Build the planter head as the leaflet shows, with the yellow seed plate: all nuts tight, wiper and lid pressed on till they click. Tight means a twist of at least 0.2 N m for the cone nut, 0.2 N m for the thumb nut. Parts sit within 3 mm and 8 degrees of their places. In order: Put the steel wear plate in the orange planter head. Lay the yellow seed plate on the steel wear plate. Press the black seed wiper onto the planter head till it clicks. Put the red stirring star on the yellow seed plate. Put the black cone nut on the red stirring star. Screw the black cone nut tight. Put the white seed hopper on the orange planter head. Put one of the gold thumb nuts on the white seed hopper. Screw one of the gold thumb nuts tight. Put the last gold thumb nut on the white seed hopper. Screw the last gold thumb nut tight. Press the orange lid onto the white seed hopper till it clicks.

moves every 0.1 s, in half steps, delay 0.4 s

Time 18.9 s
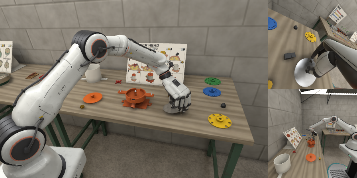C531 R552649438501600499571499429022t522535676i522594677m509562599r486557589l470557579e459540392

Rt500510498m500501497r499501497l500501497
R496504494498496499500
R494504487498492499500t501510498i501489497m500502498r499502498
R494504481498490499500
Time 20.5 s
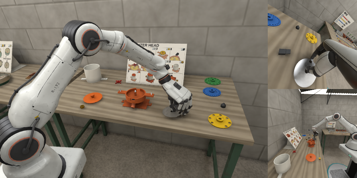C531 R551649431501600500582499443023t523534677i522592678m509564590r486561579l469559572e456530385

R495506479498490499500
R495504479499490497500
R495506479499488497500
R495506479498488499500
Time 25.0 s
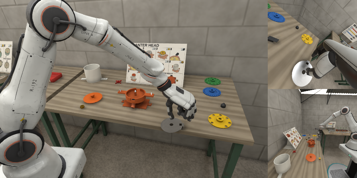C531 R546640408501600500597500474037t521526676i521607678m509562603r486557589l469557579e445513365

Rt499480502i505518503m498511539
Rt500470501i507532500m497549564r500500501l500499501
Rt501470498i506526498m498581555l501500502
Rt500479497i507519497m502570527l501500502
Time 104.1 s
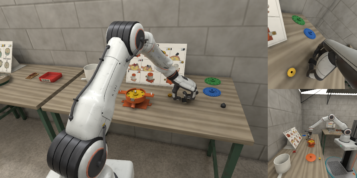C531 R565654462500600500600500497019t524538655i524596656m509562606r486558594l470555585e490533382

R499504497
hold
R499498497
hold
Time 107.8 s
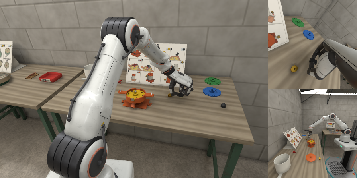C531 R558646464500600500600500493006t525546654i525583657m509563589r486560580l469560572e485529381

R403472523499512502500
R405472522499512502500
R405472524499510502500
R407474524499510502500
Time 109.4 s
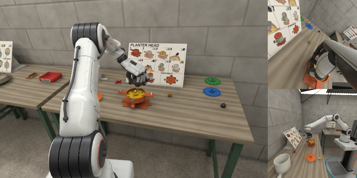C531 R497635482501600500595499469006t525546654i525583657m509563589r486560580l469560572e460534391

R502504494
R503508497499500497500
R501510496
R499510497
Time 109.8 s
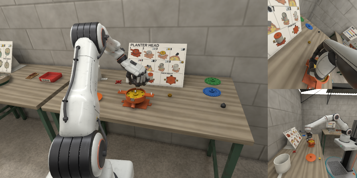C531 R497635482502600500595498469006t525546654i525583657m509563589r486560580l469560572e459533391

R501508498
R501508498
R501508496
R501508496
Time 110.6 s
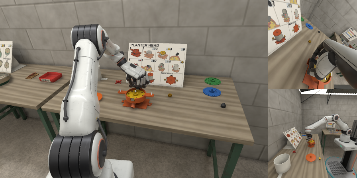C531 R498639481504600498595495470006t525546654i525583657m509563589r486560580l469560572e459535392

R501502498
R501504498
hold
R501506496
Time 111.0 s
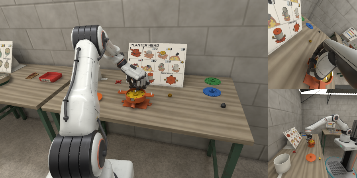C531 R498641481504600498595495470006t525546654i525583657m509563589r486560580l469560572e459536393

hold
hold
R501498498
hold
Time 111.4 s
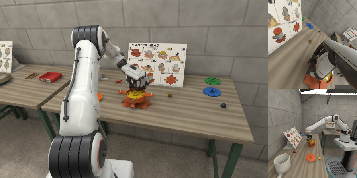C531 R498641481504600498595496470006t525546654i525583657m509563589r486560580l469560572e459536393

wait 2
R501500498t501508497i501491496
R501502496t500501499i500498499
R501504496t500499500i500501500
Rt500499500i500502500
Rt500498500i500502500
Rt500498500i500502500
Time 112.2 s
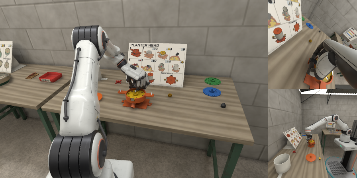C531 R498641481504600498595496470006t525546654i525583657m509563589r486560580l469560572e459536393

Rt499493500i498510500m500499505r500499502l501498503
Ri498511500m500498509r500499505l500498505
Rt500498501m500498510r500496507l501497508
Rt500502501i500501500m500500509r500498509
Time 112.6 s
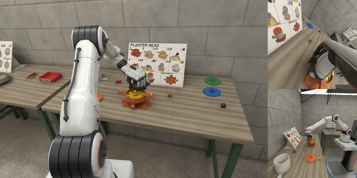C531 R498642481504600498595495470010t525543654i525585656m509563589r486560580l469560572e459536393

Ri500498500m500501506l500500504
Rm500501504r500501505l500500502
Rr500500503l500500502
Rl501500502
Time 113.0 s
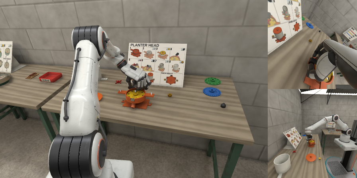C531 R498642481504600498595495470019t524538655i524596657m509561600r486557586l469556579e459536393

Rl501500502
Rm500500501
Rl500499501
hold
hold
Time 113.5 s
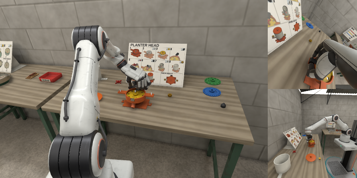C531 R498642481504600498595495470017t524540655i524594657m509562605r486557593l470556584e459536393

R501474498
R501450496501502498500t500499500i500501500
R506448489504514499500
R510464484506528500500t500498500i500501500
R513474481507534498500i500501500
R514478479505536498500t500498500i500502500
R513480481505532498500
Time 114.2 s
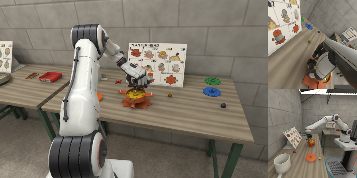C531 R498639481504600498595495470017t524540655i524594657m509562605r486557593l469555585e459534391

R510482484505530498500
R507486486503524499500
R506492489501516498500
R505496493
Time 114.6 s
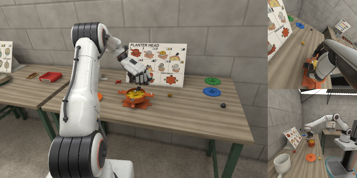C531 R500630477506600502585496448020t524538655i524596657m509562606r486557593l469555585e460534391

R501498496500502500500
hold
hold
hold
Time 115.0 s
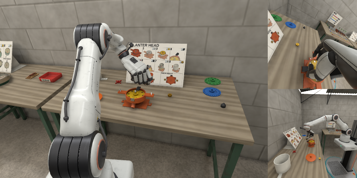C531 R502628475508600504575497434021t524537655i524597657m509562606r486557593l469555585e461535392

B504504500
B511510500
B519518500
B526525500
B532531500
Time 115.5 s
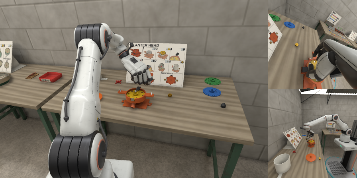C531 R502628475508600504574496433021t524537655i524597657m509562606r486557593l469555585e462535392

B537536500
B542540500
B545543500
B548546500
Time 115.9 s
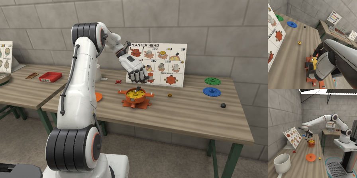C531 R496628483508600504574497433021t524537655i524597657m509562606r486557593l469555585e456535400

B548546500
B548546500
B546544500
B543542500
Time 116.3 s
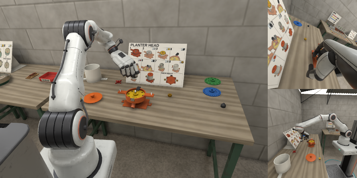C531 R482628503508600504574497433021t524537655i524597657m509562606r486557593l469555585e441535420

B539538500
B534533500
B529527500
R503498497 B522521500
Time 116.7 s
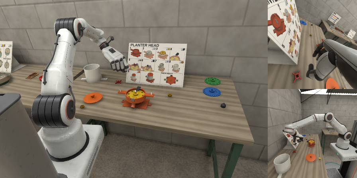C531 R465628527508600504574496433021t524537655i524597657m509562606r486557593l469555585e424535444

B515514500
B507507500
hold
hold
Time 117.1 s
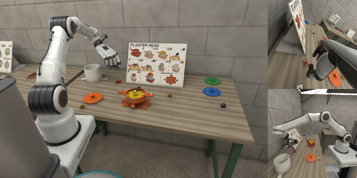C531 R452628544509600504574496433021t524537655i524597657m509562606r486557593l469555585e412535461

hold
hold
R504506495503510499500
R507510487503520497500
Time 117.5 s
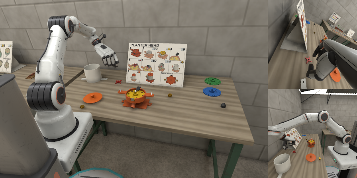C531 R449628548509600504574496433021t524537655i524597657m509562606r486557593l469555585e409535465

R510518484503526497500
R510522482505532498500
R510526482506536496500
R510524482506536494500
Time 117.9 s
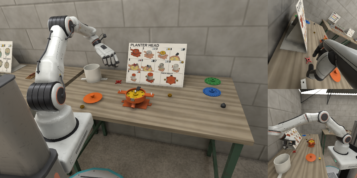C531 R449628548509600504572497431021t524537655i524597657m509562606r486557593l469555585e409535466

R510526482504534495500
R512524483504534495500
R512524483504534495500
R512522483504536495500
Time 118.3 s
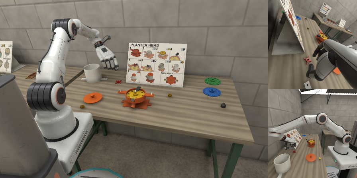C531 R452633545513599506554498416021t524537655i524597657m509562606r486557593l469555585e411539468

R510524482504536495500
R510526484502534494500
R509530486502532494500
R508534488502526494500
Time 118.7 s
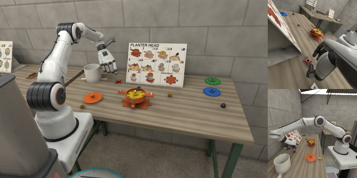C531 R454638542519598505533498406021t524537655i524597657m509562606r486557593l469555585e414545471

R505538491501516496500
R502536494
R501520496
R501504498
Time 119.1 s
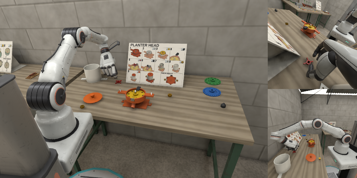C531 R456643539524597501506499400021t524537655i524597657m509562606r486557593l469555585e418551474

hold
hold
hold
R501502496
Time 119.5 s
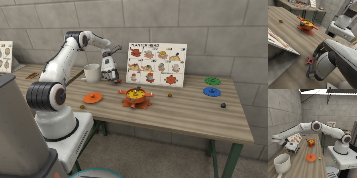C531 R457652537527596499496500400021t524537655i524597657m509562606r486557593l469555585e419556476

R504504495
R506508494
R506508496
R503510497
R501508498
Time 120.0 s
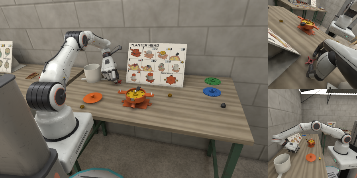C531 R458652537526597499496500400021t524537655i524597657m509562606r486557593l469555585e419555476

R501510496
R501508498
R499506497
R499504497
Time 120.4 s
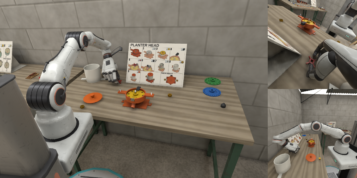C531 R459654537526597499496500400021t524537655i524597657m509562606r486557593l469555585e420556476

R499504497
R501498498t500499500
hold
hold
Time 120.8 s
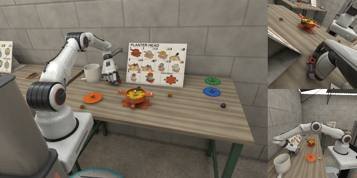C531 R459656537526596499496500400021t524537655i524597657m509562606r486557593l469555585e420557476

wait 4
R501496498t500504500i500497500
Rt500506500i500495500
Ri500495500
Ri500495500
Ri501495500
Rt500502500i500495500
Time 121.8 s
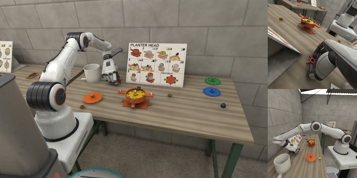C531 R459656537526597499496500400021t524537655i524596657m509562606r486557593l469555585e420557476

Rt500503500i500495500
Rt500504500i500498500
Rt501503498i501495497m500500498r500500499l501500499
R499496497t501508496i502490495m500499495r500500496l501501496
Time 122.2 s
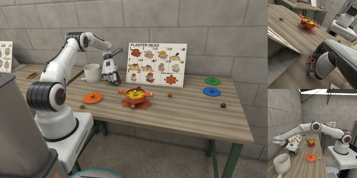C531 R459656537526597499496500400013t524542655i525590657m509562606r486557593l469555585e420557476

R501474496t502512494i503486493
R505450487500502500500i502488494m500500495r500500496l501501496
R520446456500506500500t501514495i502487494m500500495r500500496l501501497
R537456426500508500500m500500496r500500496l501501497
R545462410499510502500m500500496r500501496l500501497
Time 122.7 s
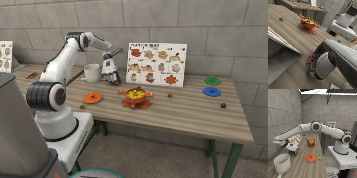C531 R459656537526597499496500400009t524544654i525586656m509562603r486557592l470556583e420557476

R543464407497512501500m500500496r499501496l500500497
R544466405498512499500m500500496r499501496l500501497
R545466403498512499500m500501496l500501497
R545466401497512501500r500502498
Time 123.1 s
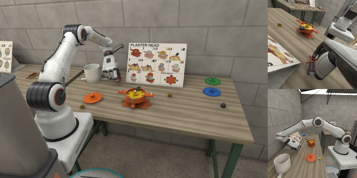C531 R463646528526596499493501400008t525544654i525586656m509561597r486557586l470557578e421544470

R544466405496512501500m500502498r500502498l500501498
R544466405496512499500
R546466406496512499500r499502499
R544466405496512501500
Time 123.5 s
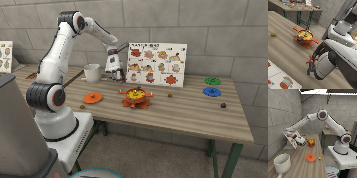C531 R472639508526597498486502401008t525545654i525586656m509562591r486558582l469558574e425529457

R544468405497512501500
R545476410498510499500
R541486419496510499500
R524508449
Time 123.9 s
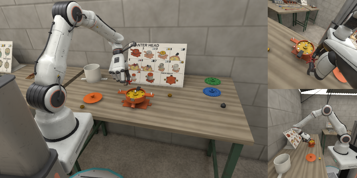C531 R481632487525597495477501403009t525545654i525586656m509564589r486560580l469559572e428518444

R509526480
R501522496
hold
hold
